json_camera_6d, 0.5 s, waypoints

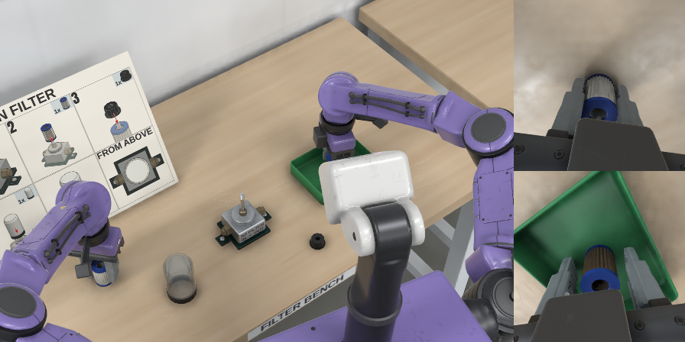R 165 -12 1700, 2 66 75, -24 -73 65, 56. L -297 194 1534, 1 66 75, 98 14 -14, 34. Base. Camera 1300, -2 -66 -75
{"right": {"position": [0.165, -0.012, 1.700], "rotation": [-0.972, 0.191, -0.140, -0.236, -0.727, 0.645], "gripper": 0.056}, "left": {"position": [-0.297, 0.194, 1.534], "rotation": [0.193, -0.739, 0.645, 0.981, 0.136, -0.137], "gripper": 0.034}, "base": [0.000, 0.000, 0.000]}

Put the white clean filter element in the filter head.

{"right": {"position": [0.164, -0.039, 1.670], "rotation": [-0.974, 0.183, -0.133, -0.225, -0.728, 0.648], "gripper": 0.056}, "left": {"position": [-0.292, 0.167, 1.504], "rotation": [0.192, -0.740, 0.644, 0.981, 0.136, -0.137], "gripper": 0.028}, "base": [0.000, 0.000, -0.001]}
